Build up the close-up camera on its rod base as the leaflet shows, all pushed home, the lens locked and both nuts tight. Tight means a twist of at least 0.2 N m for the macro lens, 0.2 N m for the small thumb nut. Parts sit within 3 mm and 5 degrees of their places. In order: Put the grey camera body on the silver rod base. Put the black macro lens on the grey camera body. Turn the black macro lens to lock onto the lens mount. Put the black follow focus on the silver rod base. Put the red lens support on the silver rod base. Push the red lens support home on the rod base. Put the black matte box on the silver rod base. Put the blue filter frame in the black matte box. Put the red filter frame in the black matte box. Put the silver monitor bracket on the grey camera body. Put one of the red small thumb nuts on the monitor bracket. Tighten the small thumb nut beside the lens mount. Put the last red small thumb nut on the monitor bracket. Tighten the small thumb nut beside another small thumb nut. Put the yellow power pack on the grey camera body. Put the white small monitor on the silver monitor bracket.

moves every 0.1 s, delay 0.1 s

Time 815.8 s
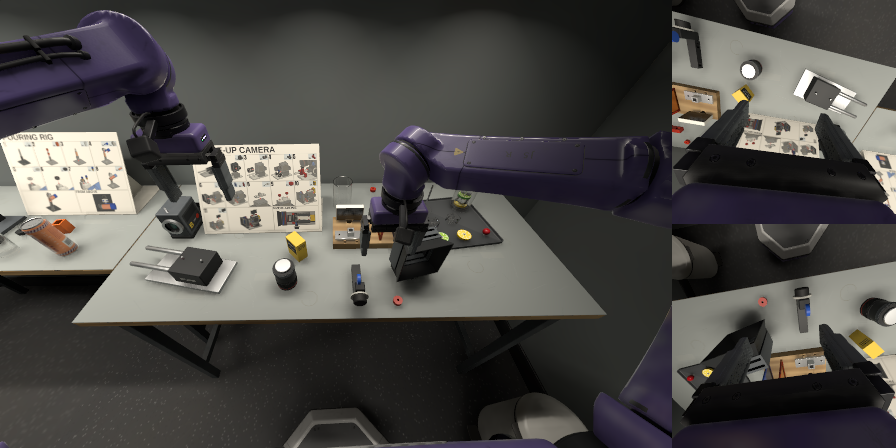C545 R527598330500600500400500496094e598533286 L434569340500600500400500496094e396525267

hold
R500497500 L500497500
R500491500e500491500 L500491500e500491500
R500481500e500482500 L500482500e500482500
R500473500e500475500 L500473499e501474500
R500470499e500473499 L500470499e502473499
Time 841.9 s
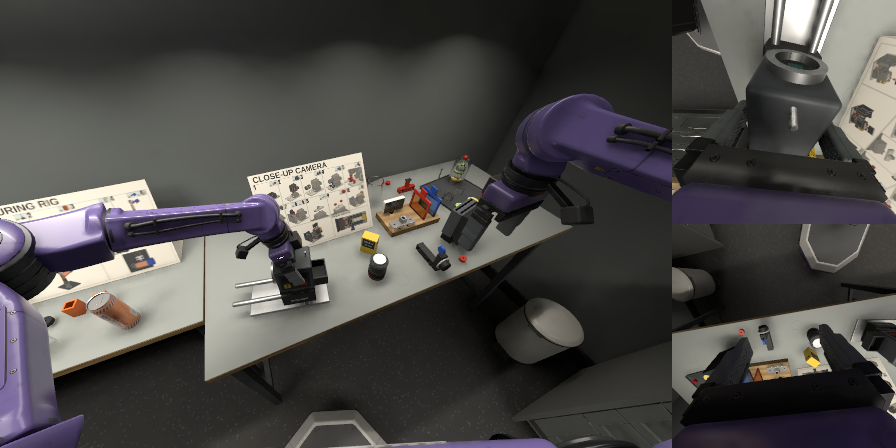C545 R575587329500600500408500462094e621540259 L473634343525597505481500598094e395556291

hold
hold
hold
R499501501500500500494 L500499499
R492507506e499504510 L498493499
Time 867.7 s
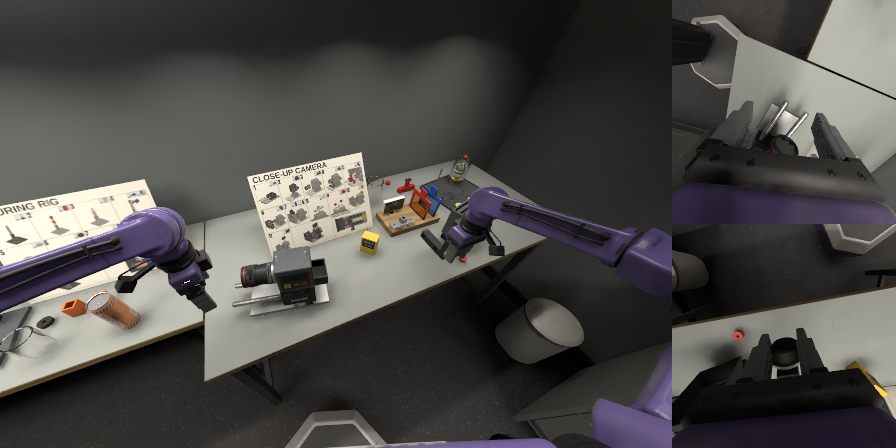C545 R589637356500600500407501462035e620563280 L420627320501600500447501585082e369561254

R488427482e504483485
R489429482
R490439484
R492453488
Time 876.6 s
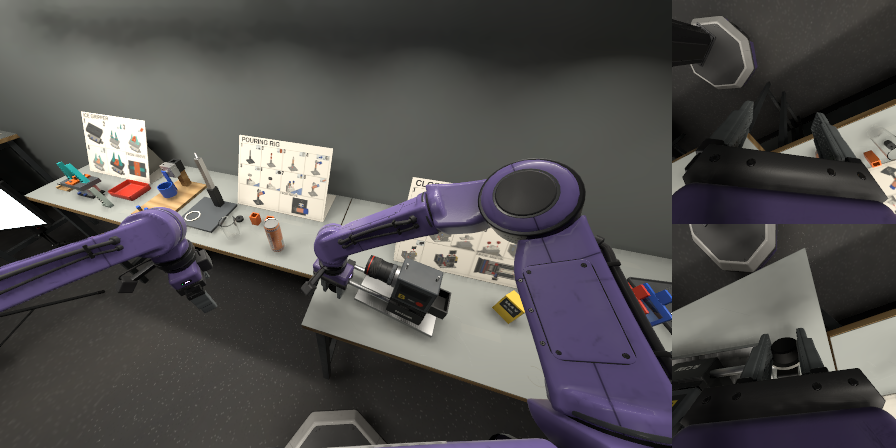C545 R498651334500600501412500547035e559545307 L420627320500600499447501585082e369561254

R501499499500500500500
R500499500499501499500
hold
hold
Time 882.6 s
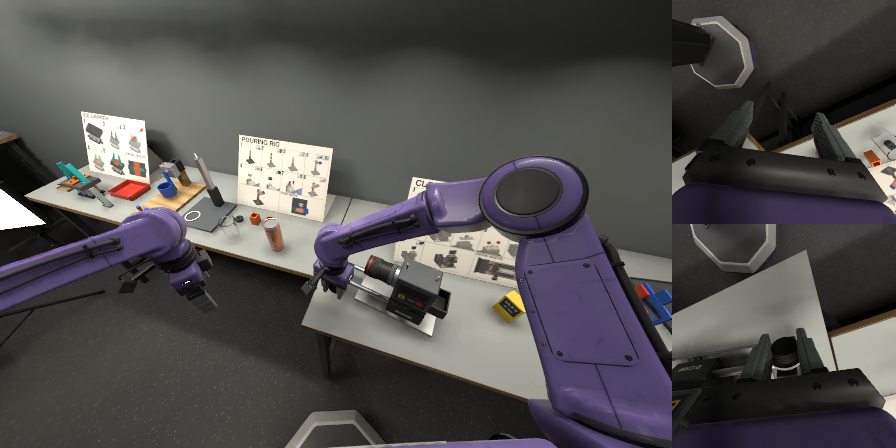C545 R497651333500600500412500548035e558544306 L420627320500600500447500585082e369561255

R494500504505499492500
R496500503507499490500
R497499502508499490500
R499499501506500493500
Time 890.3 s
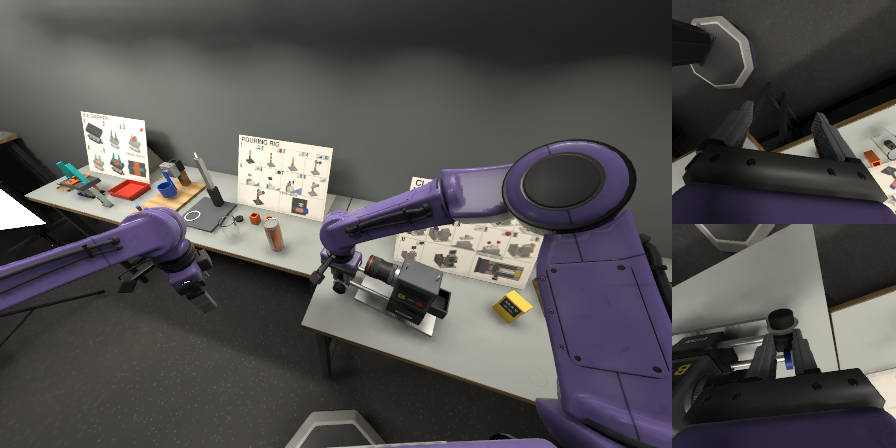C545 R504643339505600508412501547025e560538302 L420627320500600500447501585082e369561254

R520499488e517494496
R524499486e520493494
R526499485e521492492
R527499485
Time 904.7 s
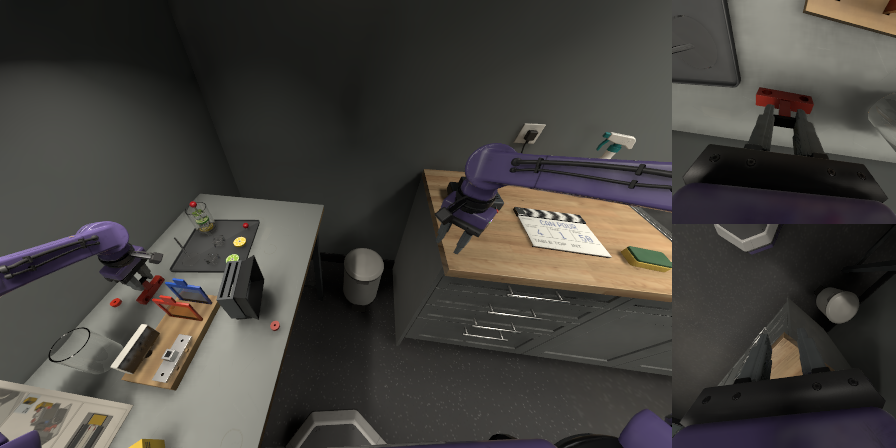C545 R570610343501600499432501574037e607530273 L350656343483599502488500401029e374563269

L500500500500500500490
L500500500500500500490
hold
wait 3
L500490500
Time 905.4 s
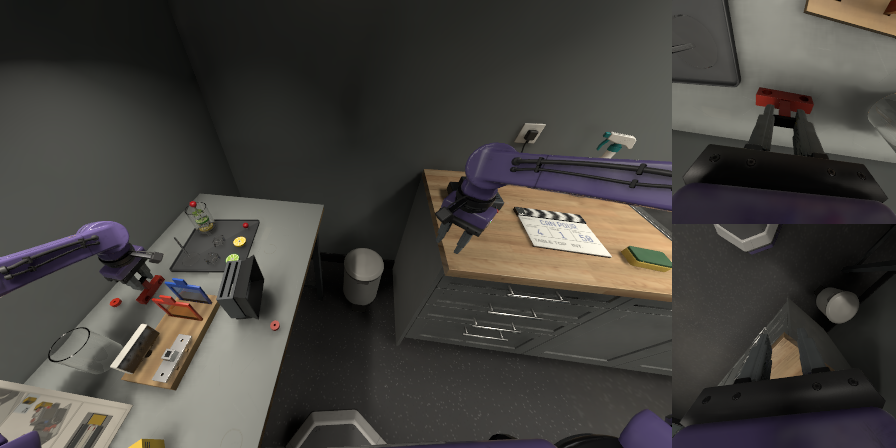C545 R570609343501600499432501574037e607530273 L350656344483599502488500401029e374564269

L500479500
L500463500
L500452499
L500440500e497484485
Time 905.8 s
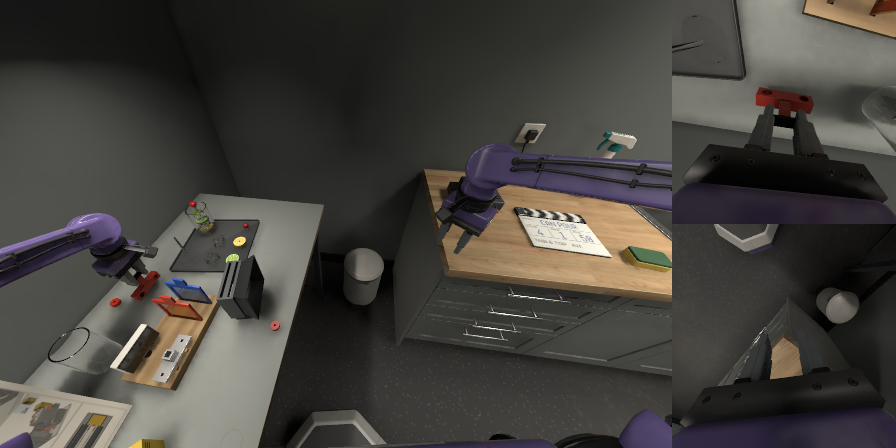C545 R570610343501600499432501574037e607530273 L350647343483599502488500401029e374561266

L500433500e498484485
L500428500e500483488
L500427500e503480492
L500427500e506478496
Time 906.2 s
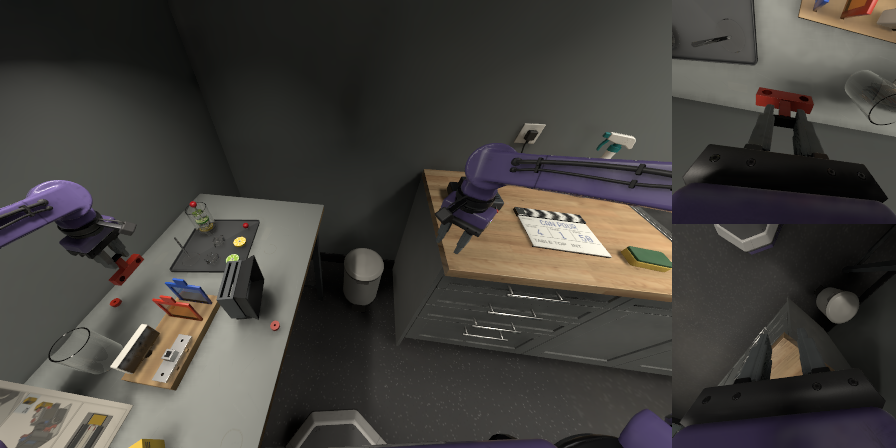C545 R570610343501600499432501574037e607530273 L350624343483599503488501401029e373555261

L501427500e509476499
L501427500e512475502
L501428500e514475505
L500439500e514479507
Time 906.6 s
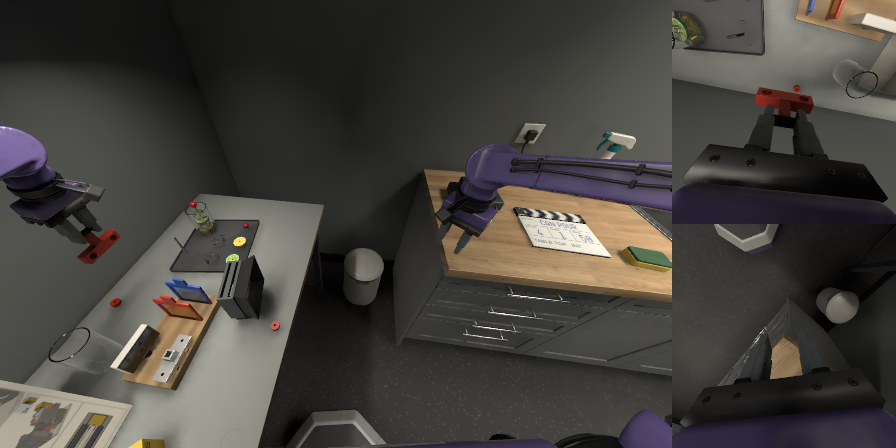C545 R570610343501600499432501574037e607530273 L350598343483599502488500401029e375548260

L500453500e512484507
L500473500
hold
L500497500
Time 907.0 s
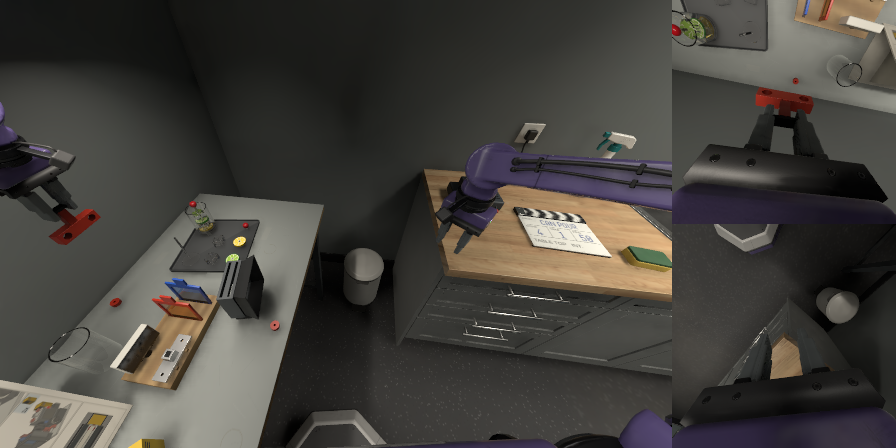C545 R570610343501600499432501574037e607530273 L350582343483599502488500401029e379541262

hold
hold
hold
B499500504
B498500511
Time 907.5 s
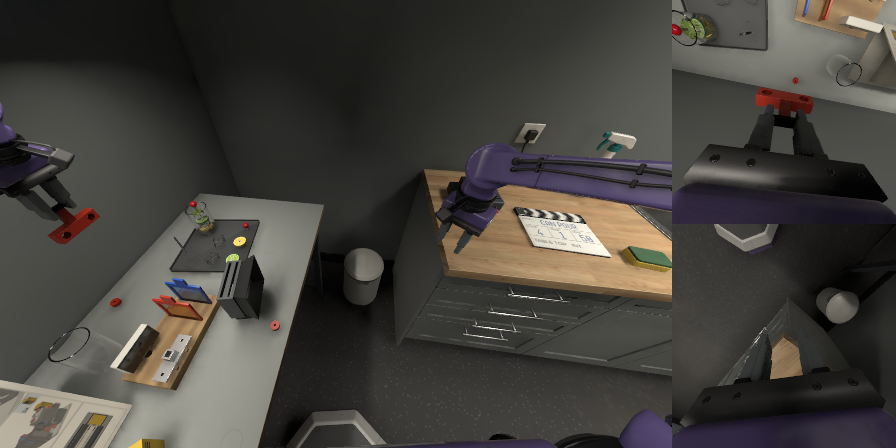C545 R570610343501600499432501574037e607530273 L350582343483599502488500401029e379541262

B497500519
B496500527
L498500498 B494500535
R499499500 B493500542
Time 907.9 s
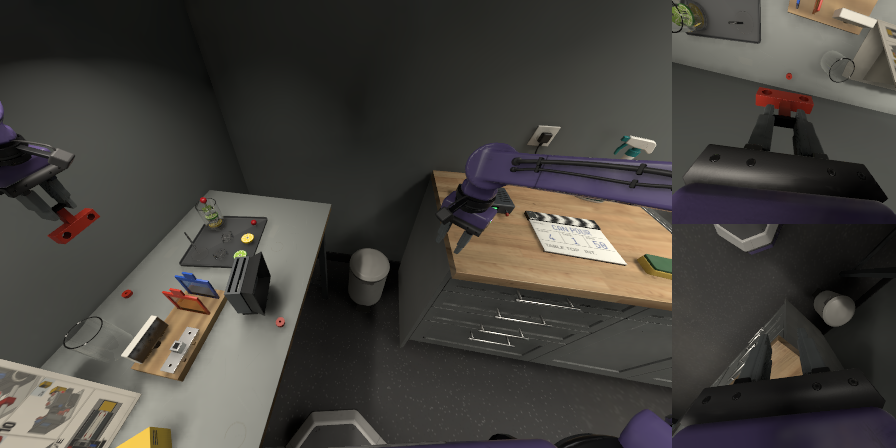C545 R570610343501600499432501574037e607530272 L350582343483598502488500401029e379541262

B492500548
R499500500 B491500554
L500499499 B490499561
B489499567
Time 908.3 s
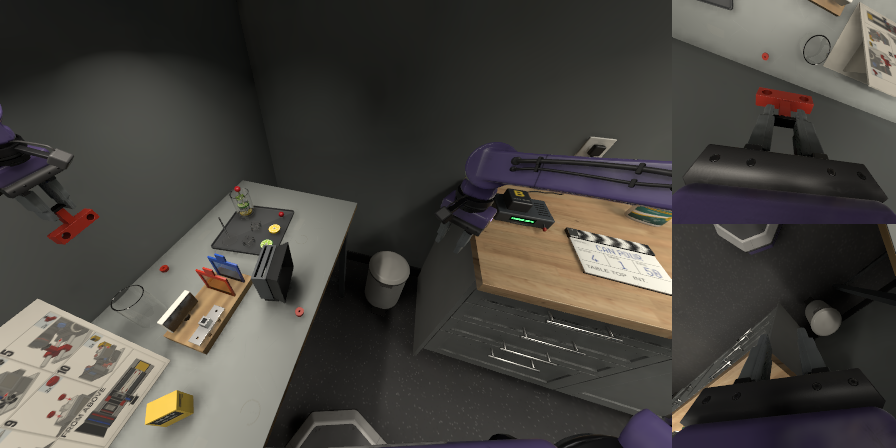C545 R570610343501600499432501574037e607530273 L350582343483599502488500401029e379541261

R499499499 L499499498 B488499571
B487499574
B487499578
L500499499 B487499581
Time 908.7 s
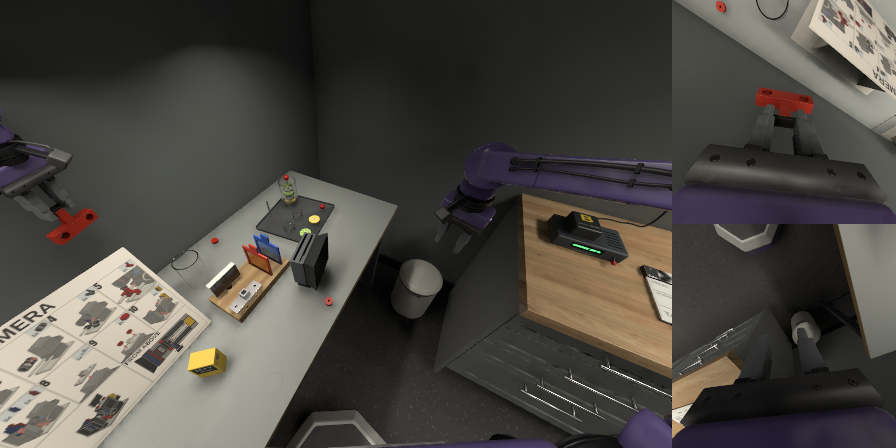C545 R569610343501600499432501574037e607530273 L350582343483599502488500401029e379541261

B486499583
R500500500 B485499585
B485499586
B486499586
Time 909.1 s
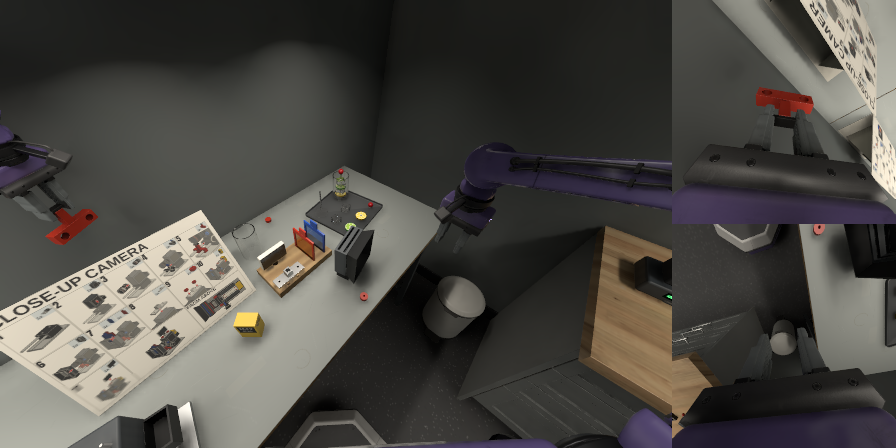C545 R569610343501600499432501574037e607530273 L349582343483599502488500401029e379541261

B486499584
B486499583
B487499581
B487499578
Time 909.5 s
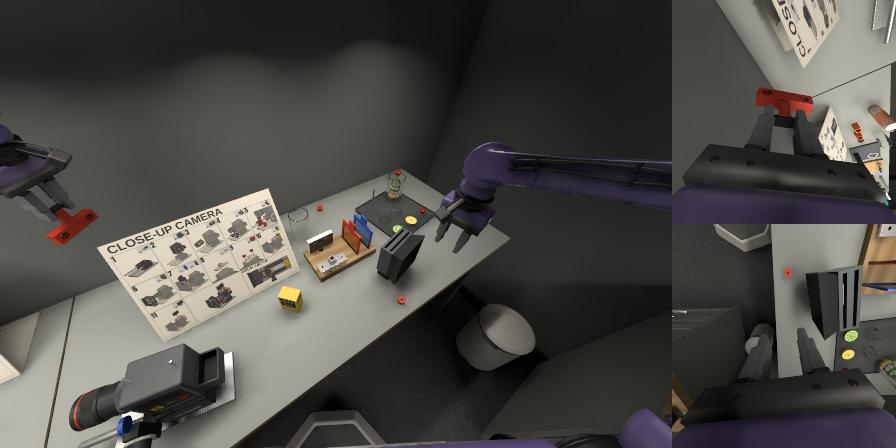C545 R569609344501600499432501574037e607530273 L349582343483599502488500401029e379541261

B488499573
B488499569
B489499564
B490499559
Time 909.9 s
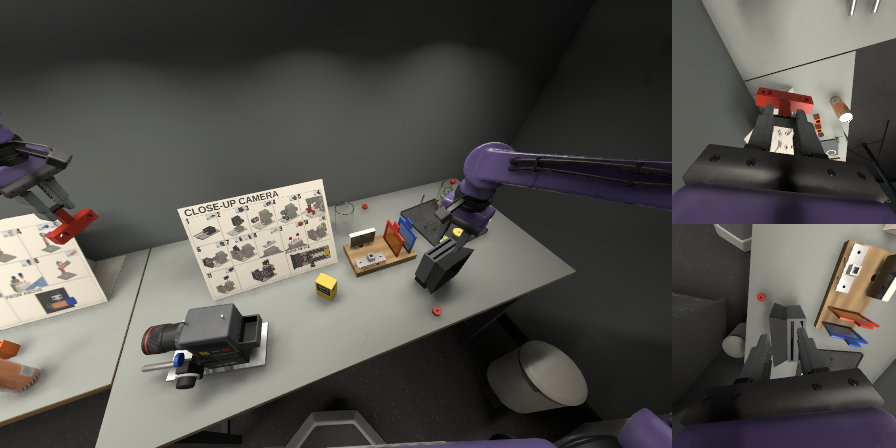C545 R569609344501600499432501574037e607530273 L349582343483599502488500401029e380541261

R502500500 L502499500 B492499552
B493499546
B493499539
B494499532
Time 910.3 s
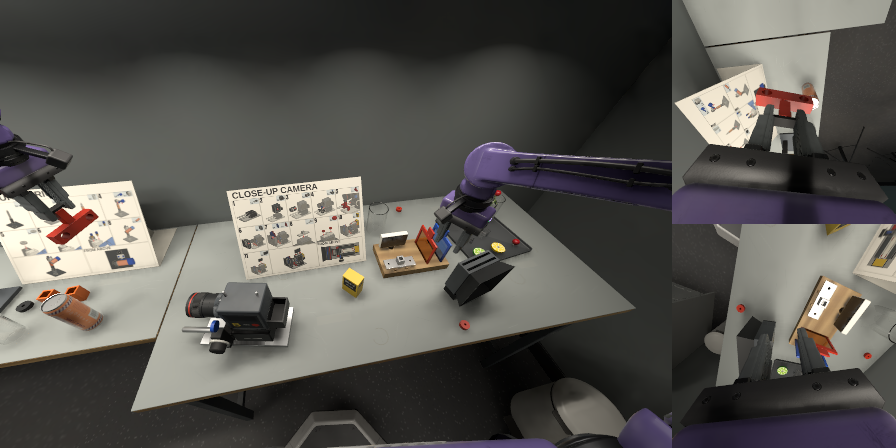C545 R570609344501600499432501574037e607530273 L350582343483599502488500401029e379541261

R501500499 L501499500 B496499523
L502499501 B498499516
R502501500 B499499508
R502501500
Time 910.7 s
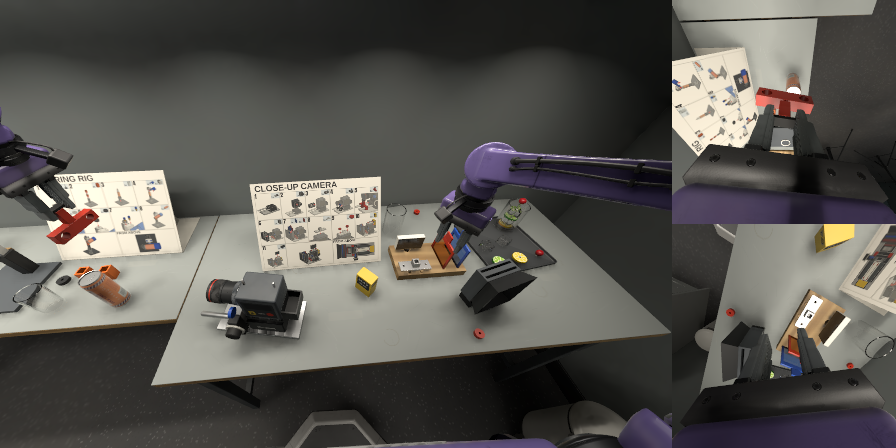C545 R570609344501600499432501574037e607530273 L350582343483599502488500401029e380541262

hold
L501499500
hold
hold
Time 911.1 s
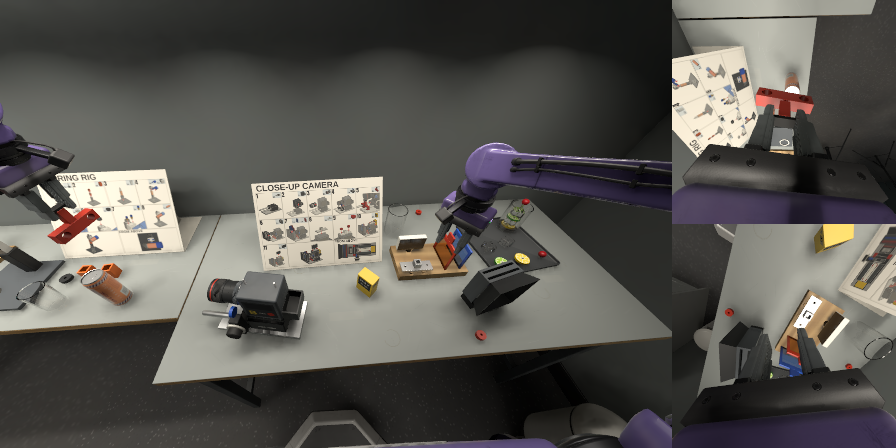C545 R570610343501600499432501574037e607530272 L350582343483599502488500401029e379541262

hold
hold
L504506499499508499500 B500500500
L507514497497518498500
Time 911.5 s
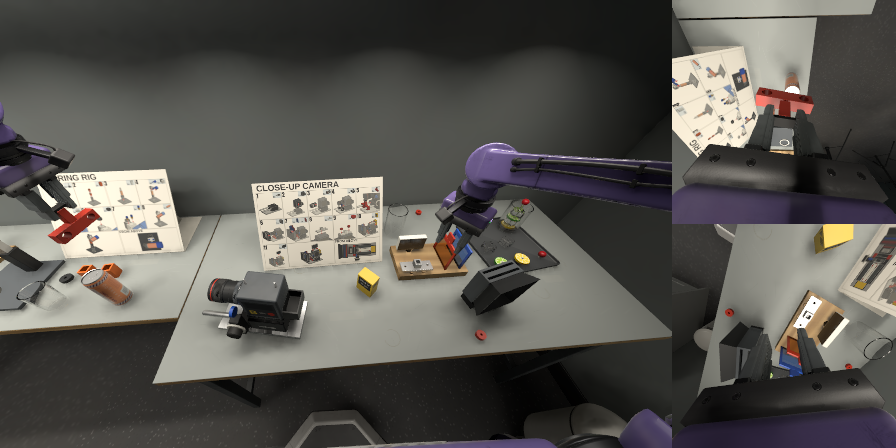C545 R570610343501600499432501574037e607530273 L350582343483599502488500401029e380541262

L512525494495531497500
L516534492493541496500
L518539492493547496500e483526487
L520540492494548495500e484528488
